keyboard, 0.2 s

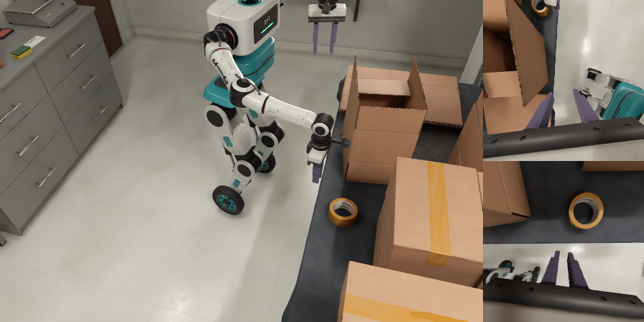R 222 1134 1008, 0 100 -1, -45 0 -89, 20. L 268 810 1374, 1 100 0, -100 1 8, 50. Base. Camera 1248, -4 71 70, 100 6 0

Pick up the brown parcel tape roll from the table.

B 37 0 -0.9
